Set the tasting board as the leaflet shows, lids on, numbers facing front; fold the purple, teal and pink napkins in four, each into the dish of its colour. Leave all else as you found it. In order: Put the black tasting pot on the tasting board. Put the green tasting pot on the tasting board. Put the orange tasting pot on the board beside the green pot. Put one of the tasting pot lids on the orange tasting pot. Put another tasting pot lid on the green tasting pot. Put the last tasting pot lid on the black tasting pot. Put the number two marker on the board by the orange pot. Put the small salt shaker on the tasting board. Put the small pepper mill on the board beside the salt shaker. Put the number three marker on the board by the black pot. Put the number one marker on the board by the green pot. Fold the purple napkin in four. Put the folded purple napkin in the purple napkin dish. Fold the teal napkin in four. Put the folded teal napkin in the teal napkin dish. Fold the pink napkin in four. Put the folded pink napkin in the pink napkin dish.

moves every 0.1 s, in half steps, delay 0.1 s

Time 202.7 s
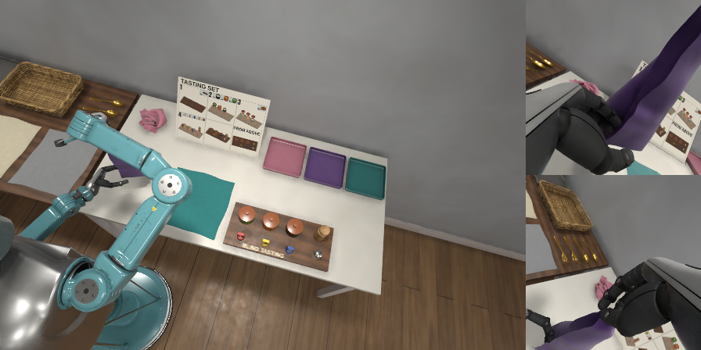C563 R385715382500600500473501596000t516544622i526553625m504552623e455680324 L384771374595521522522500402034t515477624i521428625m504428625e295775287

Li500504500m500504500
Li500504500m500504500
Lt500495499m500501500
Lt500499500m500501500
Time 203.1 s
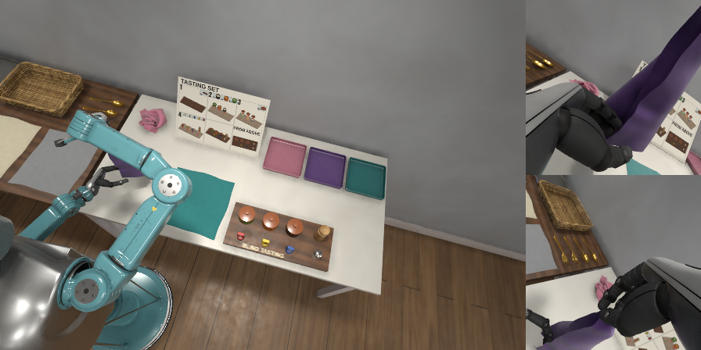C563 R385715382500600500473501596000t516544622i526553625m504552623e455680324 L384771374595521522522500402025t515473624i521433625m504433625e295775287

Lt500497499i500502499m500501500
Lt501489497i499507498m500504499
Lt500497500i500504500m500504500
Li500501501m500504500
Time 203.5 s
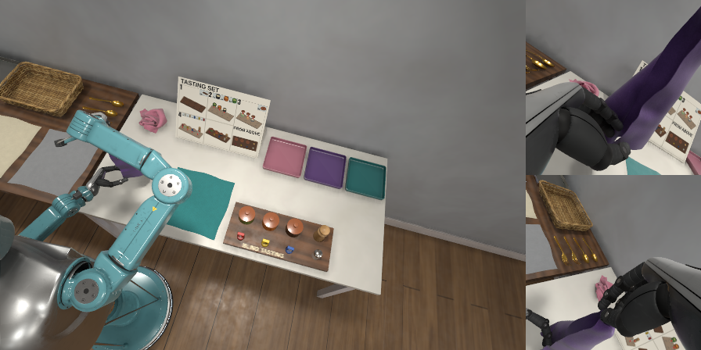C563 R385715382500600500473501596000t516544622i526553625m504552623e455680324 L384771374595521522522500402014t516466623i521438624m504435625e295775287

Lt499502502i500500501m500503501
Lt500499500i500501500m500501500
Lt501488497i500508498m500504499
Lt500499500i501500500m500501500
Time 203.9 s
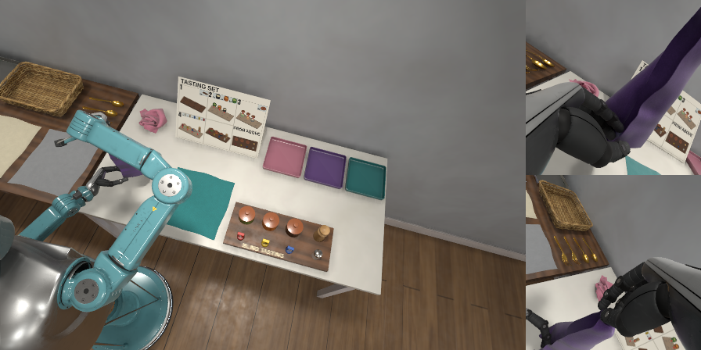C563 R385715382500600500473501596000t516544622i526553625m504552623e455680324 L384771374595521522522500402013t515466624i521439625m504439625e295775287

Lt500494498i500503499m500503499
Lt499506502i500498501m500500501
Lt500501500
Lt500504502m500500501
Lt500498501i500503501m500505500
hold
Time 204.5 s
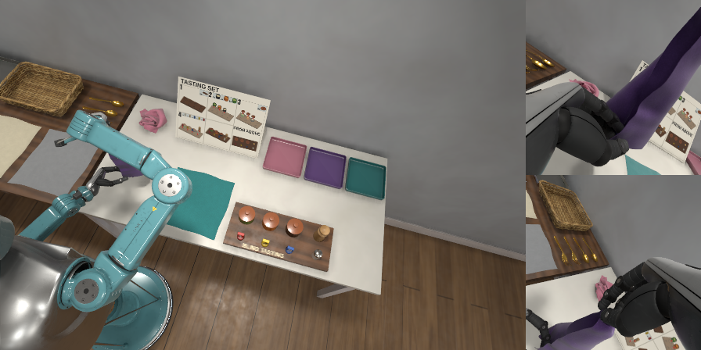C563 R385715382500600500473501596000t516544622i526553625m504552623e455680324 L384771374595521522522500402008t515464624i521440625m504440625e295775287

Lt500496500i500505500m500505500
Lt500495500i500507500m500505500
Lt500495500i500506500m500505500
Lt500496500i500507499m500505500
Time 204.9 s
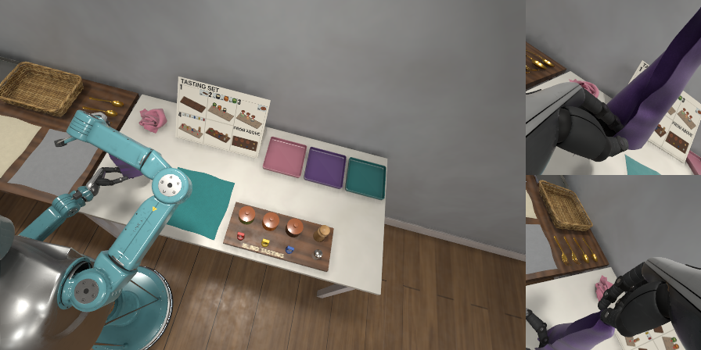C563 R385715382500600500473501596000t516544622i526553625m504552623e455680324 L384771374595521522522500402000t515461624i521445626m504446626e295775287

Lt500494500i500507498m500506500
hold
Lt501488495i499510496m500504497
Lt502475491i497517493m501509495
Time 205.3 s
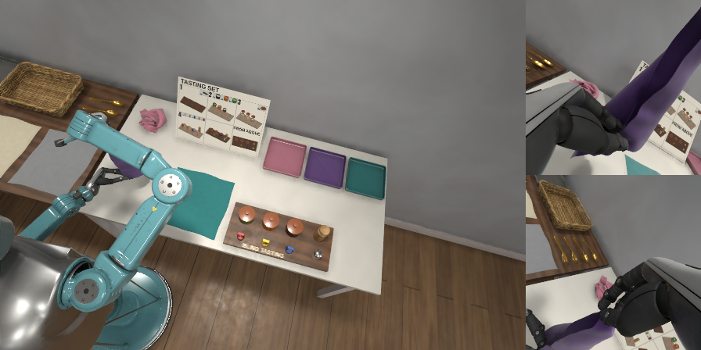C563 R385715382500600500473501596000t516544622i526553625m504552623e455680324 L384771374595521522522500402000t515460626i522448626m504451627e295775287

Lt504466485i496523489m501512493
Lt504467486
Li495519491
L500502500m500511494
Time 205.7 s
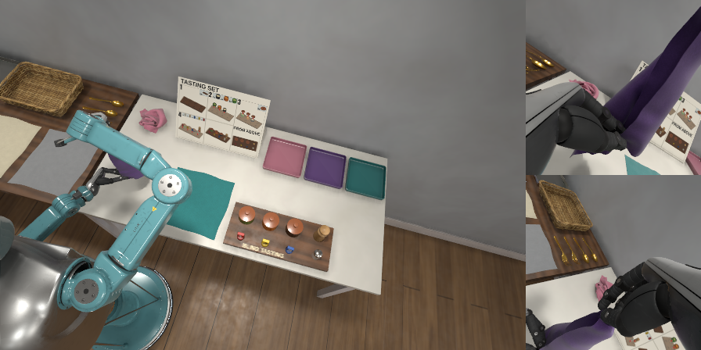C563 R385715382500600500473501596000t516544622i526553625m504552623e455680324 L384771374595521522522500402000t513458625i522452625m505452626e295775287

Lt506468486
hold
hold
hold
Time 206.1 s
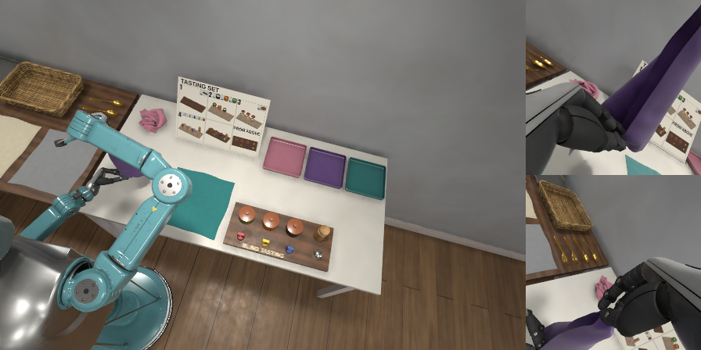C563 R385715382500600500473501596000t516544622i526553625m504552623e455680324 L384771374595521522522500402000t512458625i522453625m504452626e295775287

hold
hold
hold
hold
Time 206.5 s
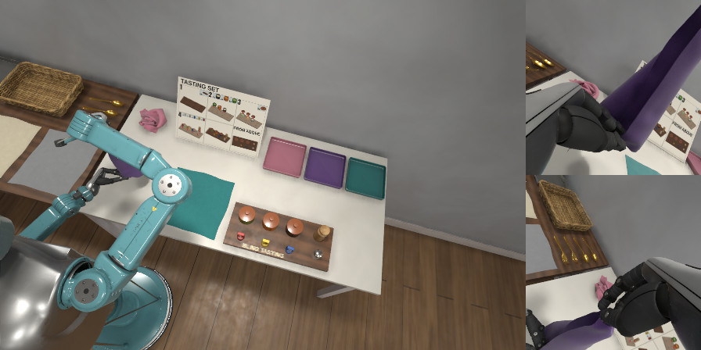C563 R385715382500600500473501596000t516544622i526553625m504552623e455680324 L384771374595521522522500402000t512458625i522453625m504452626e295775287

hold
hold
hold
hold
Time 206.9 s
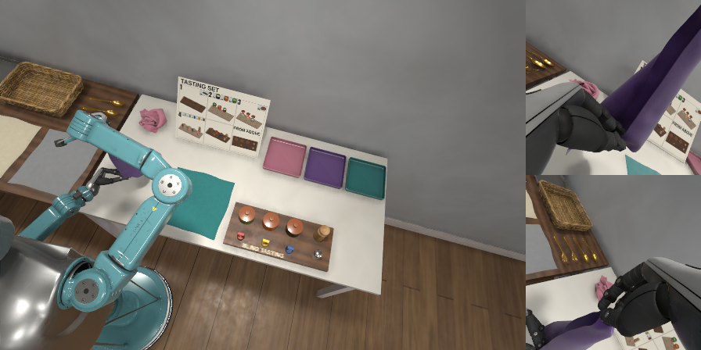C563 R385715382500600500473501596000t516544622i526553625m504552623e455680324 L384771374595521522522500402000t512458625i522453625m504452626e295775287

hold
hold
hold
hold
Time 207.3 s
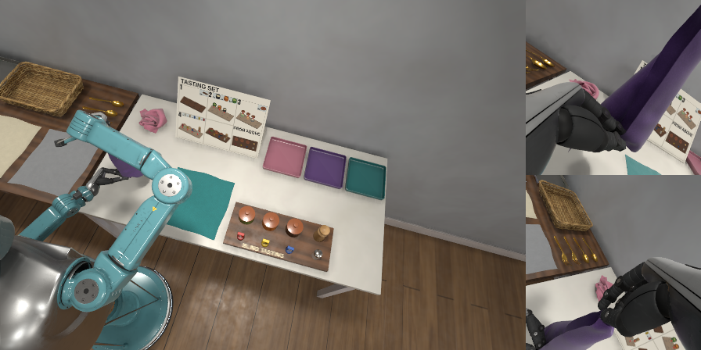C563 R385715382500600500473501596000t516544622i526553625m504552623e455680324 L384771374595521522522500402000t512458625i522453625m504452626e295775287

hold
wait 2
R501502503502502501500 L494498499499500502500
R500504507 L488496497497500505500
R502508513500506500500 L475494495495498513500
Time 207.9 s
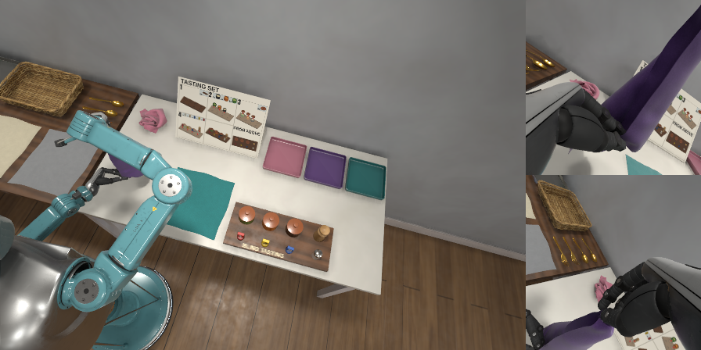C563 R385715383500600500474500596000t516544622i526553625m504552623e455680324 L383771374595522522522500402000t512458625i522453625m504452626e295775287

R502510520498508499500 L464490495495498520500
R504514525500510500500 L451484492494498526500e448494525
R503516530500512500500 L444480492492496530500e441490537
R503518534500514500500 L441476493491496532500
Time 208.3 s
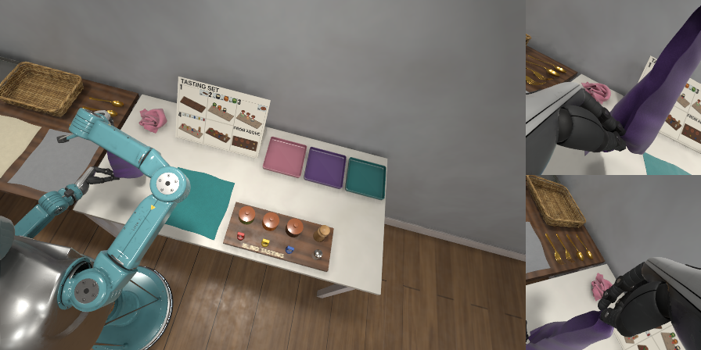C563 R386717387500600500480500598000t516544622i526553625m504552623e453681326 L374769373590537522524499403000t512458625i522453625m504452626e288774289

R505518535500514500500 L443470494490496533500
R506518534501514498500 L448464497490496533500
R506518534503514499500 L451458501491496534500
R505518535502514501500 L453454505491498534500
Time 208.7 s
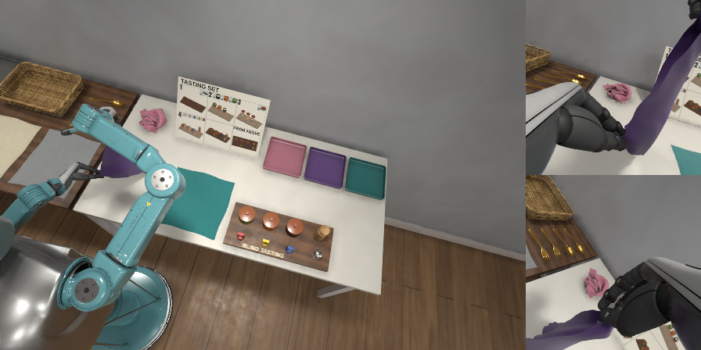C563 R386721394500600500490500599000t516544622i526553625m504552623e449682328 L362763372578559521528498404000t512458625i522453625m504452626e281772297

R505518535500514500500 L456452507489498535500
R505518535500514500500 L461448512489496535500
R506518534500514500500 L466444515490496533500e531462597
R506516529500512500500 L475446515492496530500
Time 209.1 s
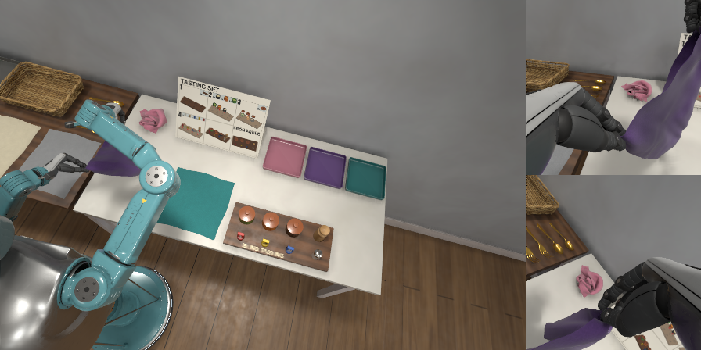C563 R387725402500600500500500600000t516544622i526553625m504552623e445684331 L352753373561577518531498405000t512458625i522453625m504451626e284768313

R504512525501510498500e482500508 L483452513494498526500e521450587
R503512523503508499500e483498506 L488454512493500524500e463404613
R502510524502510501500 L487454518493498524500e422350633
R502512524500510500500 L481454524492496525500e427328615
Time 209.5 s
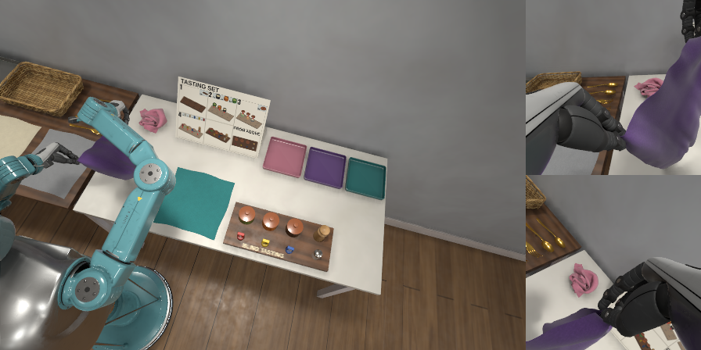C563 R388728407500600500507500600000t516544622i526553625m504552623e441685333 L348743376545588515532500405000t512458625i522453625m504451626e284755333

R503514523500510500500 L482454522490496524500e458342580
R504512521502508501500 L488454521490496522500e480366553
R505510519502508501500 L490460517492496518500e494396534
R503508515501506498500 L493472512495498513500e500432519
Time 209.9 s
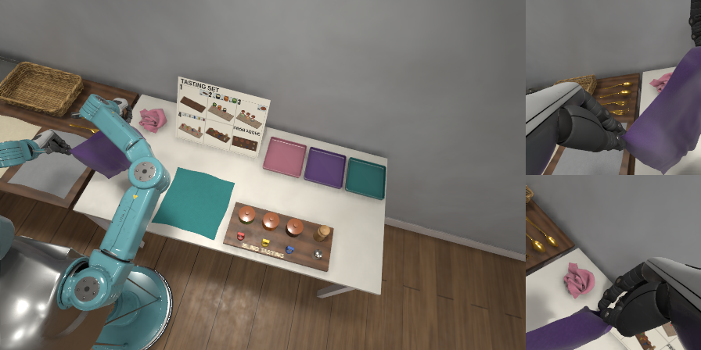C563 R389730412500600500513500599000t516544622i526553625m504552623e437686334 L345735379531594511534500406000t512458625i522453625m504451626e274723352

R499504509 L496482507498500508500e501462510
L498492503
hold
hold
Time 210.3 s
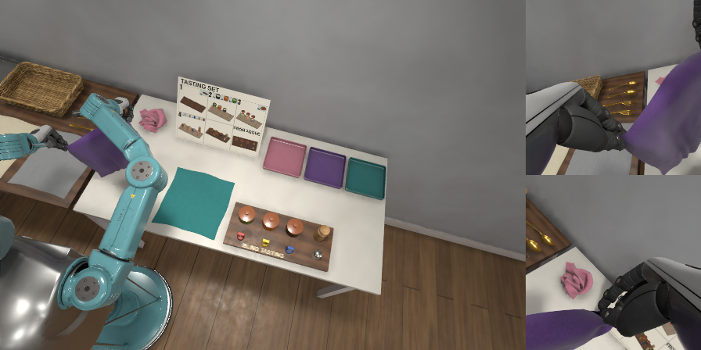C563 R389731414500600500516500599000t516544622i526553625m504552623e434687335 L344731381524597509535500406000t512458625i522453625m504451626e274713355

hold
hold
hold
L503500499
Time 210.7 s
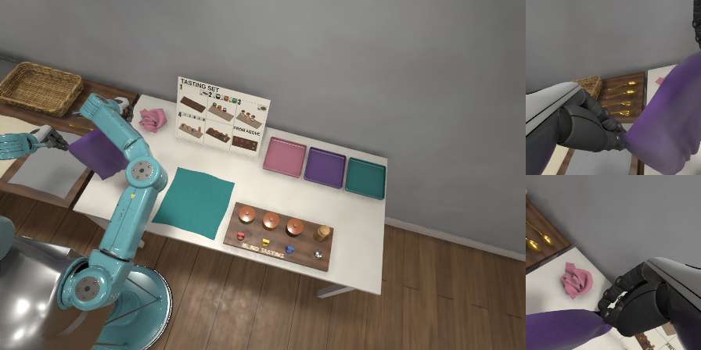C563 R389731414500600500516500599000t516544622i526553625m504552623e435687335 L344731381524597509535500406000t512458625i522453625m504451626e274713354

hold
hold
hold
hold
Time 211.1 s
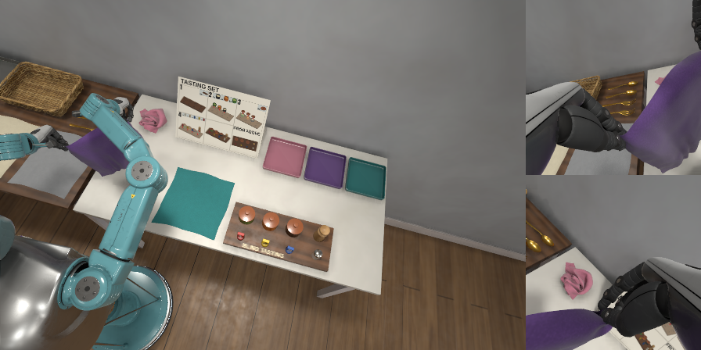C563 R389731414500600500516500599000t516544622i526553625m504552623e435687335 L344731381524597509535500406000t512458625i522453625m504451626e274713355

hold
hold
hold
hold
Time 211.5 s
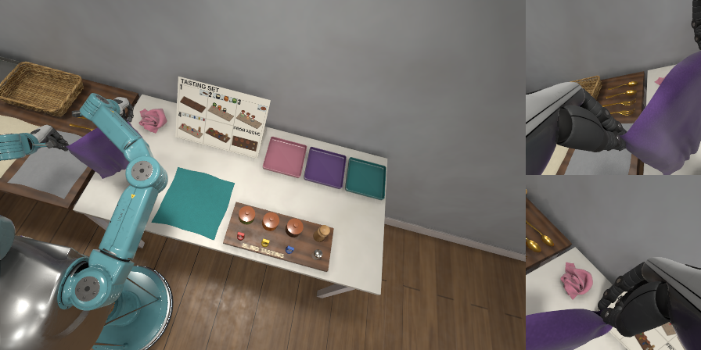C563 R389731414500600500516500599000t516544622i526553625m504552623e435687335 L344731381524597509535500406000t512458625i522453625m504451626e274713355

hold
hold
hold
hold
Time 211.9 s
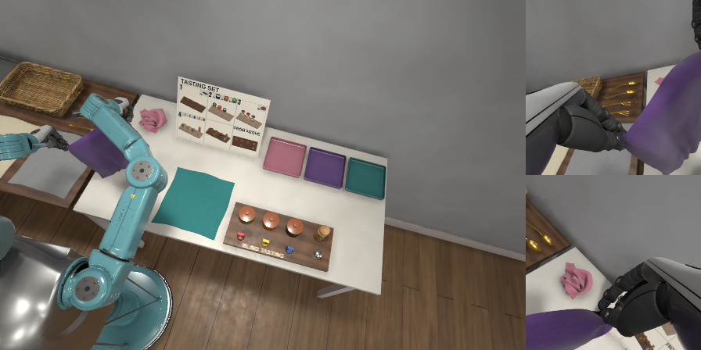C563 R389731414500600500516500599000t516544622i526553625m504552623e435687335 L344731381524597509535500406000t512458625i522453625m504451626e274713355

hold
hold
hold
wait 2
R502500501499504502500 L500502500
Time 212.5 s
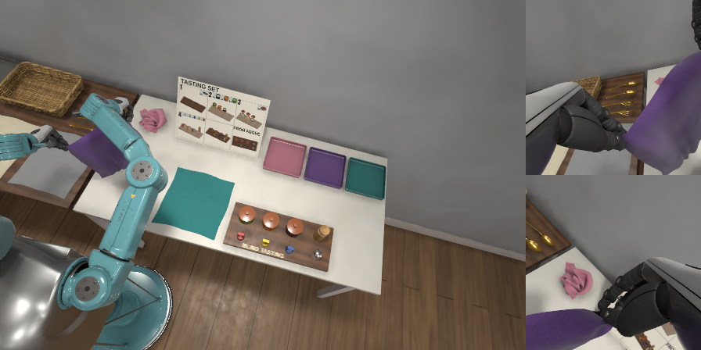C563 R389731414500600500516500599000t516544622i526553625m504552623e435687335 L344731381524597509535500406000t512458625i522453625m504451626e274713355

R502502501499508502500 Le496488500
R500504500500512500500 L500504500499500502500
R500506500501518498500 L499506502e493484500
R501510503500524500500 L500510500499500502500e495486501
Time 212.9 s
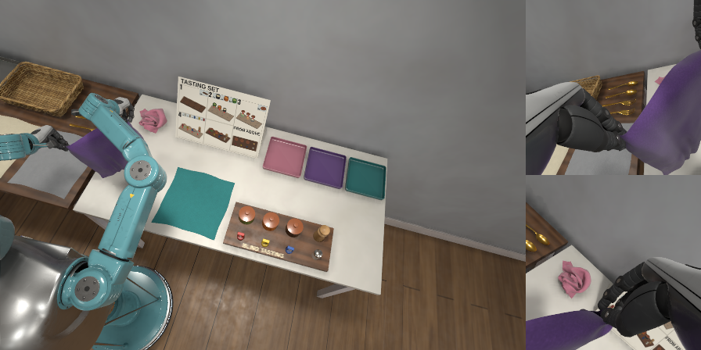C563 R389732414500600500523500597000t516544622i526553625m504552623e434687335 L344732381524597509535500406000t512458625i522453625m504451626e273712355

R502510504500530500500 L500510500499500502500e493486500
R502512501500532500500 L498510499498500503500e497488501
R502510501500534500500 L498510499e496488500
R502512501500534500500 L500512500500500504500e497488501
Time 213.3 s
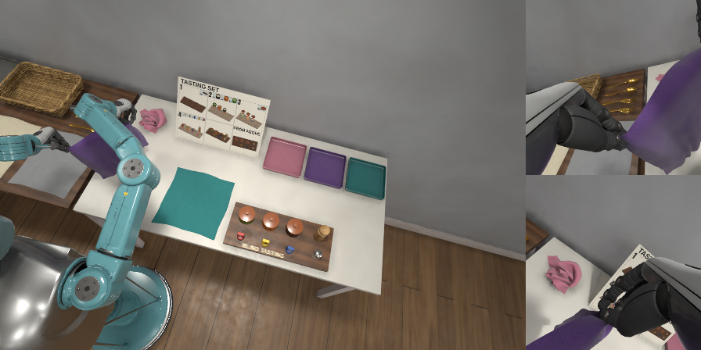C563 R389734414500600500543500590000t516544622i526553625m504552623e429687336 L344734381522597508535500406000t512458625i522453625m504451626e272709355

R501510503501532498500 L499510502e497488501
R502510501499526497500 L500508500499500502500e497488501
R502508501500522500500 L498508499499500502500e497488501
R502504501500514500500 Le500488500
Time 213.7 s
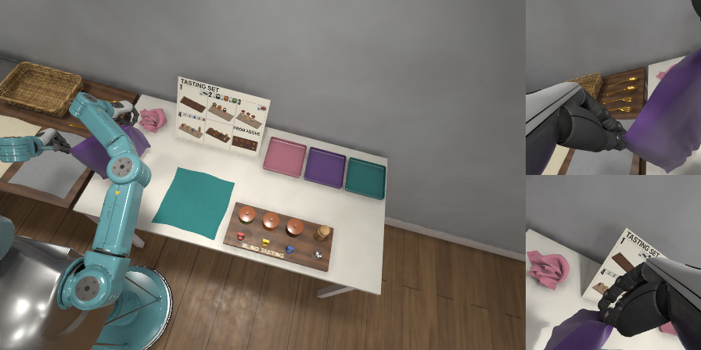C563 R390736415500600500561500579000t516544622i526553625m504552623e422688338 L344736381520598508535500406000t512458625i522453625m504451626e272706355

R500504500500508500500 L500502500
R500500500500504500500 Le500490500
R500500500
hold
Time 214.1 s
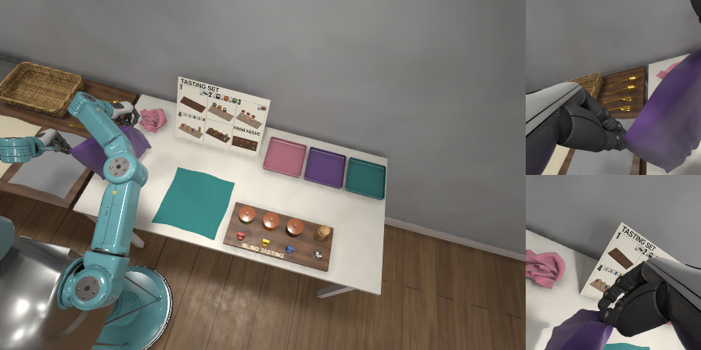C563 R390737415500600500566500575000t516544622i526553625m504552623e419689338 L344737381520598508535500406000t512458625i522453625m504451626e271705355

hold
hold
hold
hold
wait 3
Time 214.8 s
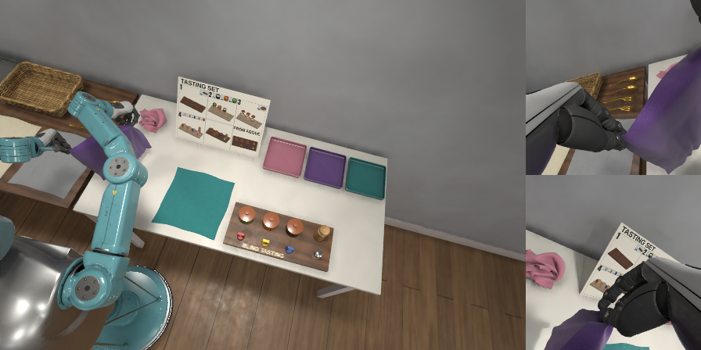C563 R390736415500600500566500575000t516544622i526553625m504552623e419689338 L344737381520598508535500406000t512458625i522453625m504451626e271704355

hold
hold
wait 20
R502508497 L502508497
R504518493 L504518493e504496500
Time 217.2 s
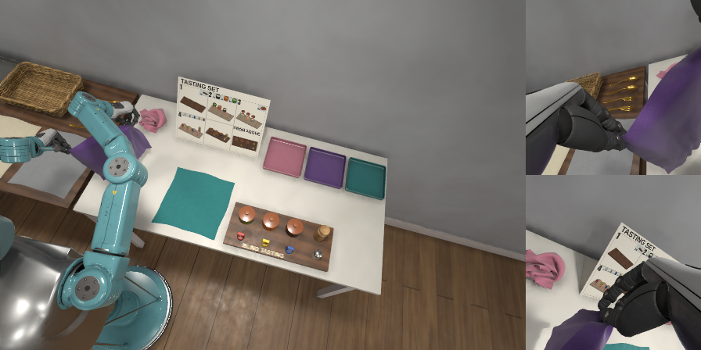C563 R390736415500600500566500575000t516544622i526553625m504552623e419689338 L344737381520598508535500406000t512458625i522453625m504451626e271704355

R511526486 L511526486e508488502
R517532480 L515530479e511484504
R523540469 L523540469e521484508
R527546462 L526546464e527484509
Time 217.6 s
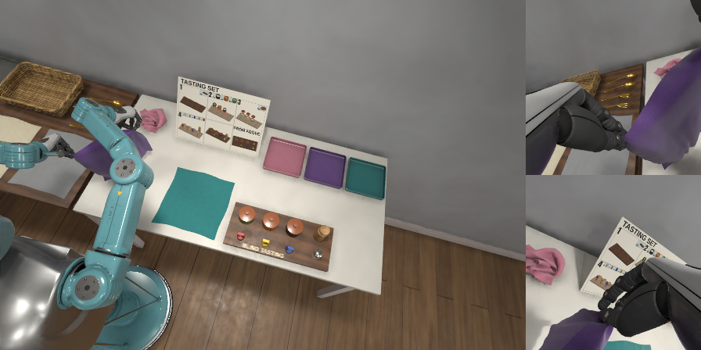C563 R392741412500600500566500575000t516544622i526553625m504552623e424691338 L346742378520598508535500406000t512458625i522453625m504451626e272703355

R529548459 L528548461e539492509
R529548459 L529546459e541494510
R529550459 L529548459e543508509
R529548459 L529548459e547522507
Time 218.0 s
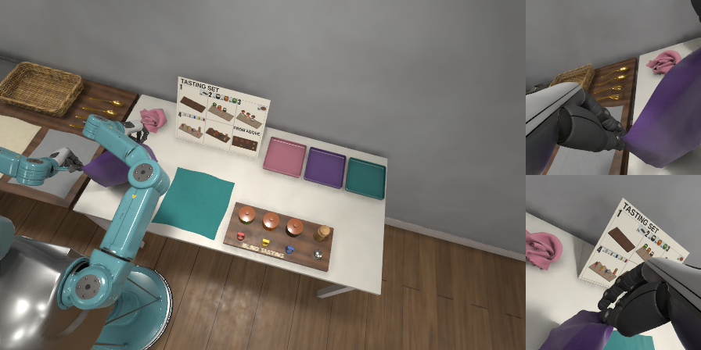C563 R398751404500600500566500575000t516544622i526553625m504552623e435694336 L352751370520598508535501406000t512458625i522453625m504452626e280700357

R529548459 L529550459e548532505
R529548459 L529550459
R528550461 L529548459
R528550461 L528548461
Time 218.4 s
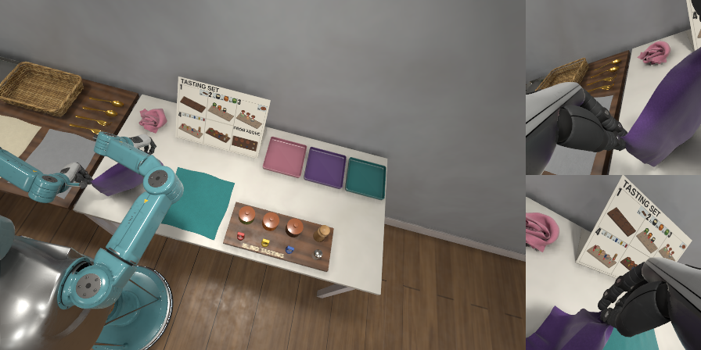C563 R404761395500600500566500575000t516544622i526553625m504552623e445699333 L358762362520598508535500406000t512458625i522453625m504452626e290706359

R528546461 L527546462
R526542464 L526544464
R519532472 L519532472
R513522482e511504493 L513520482e524510495
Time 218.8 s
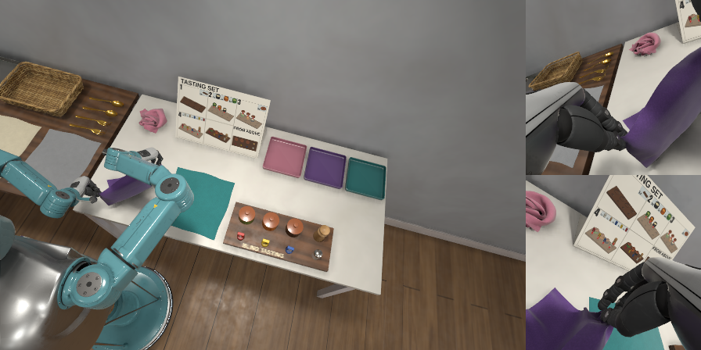C563 R410771387500600500566500575000t516544622i526553625m504552623e452704329 L364772353520598508535500406000t512458625i522453625m504452626e299715358

R507510492 L505510491
hold
hold
hold
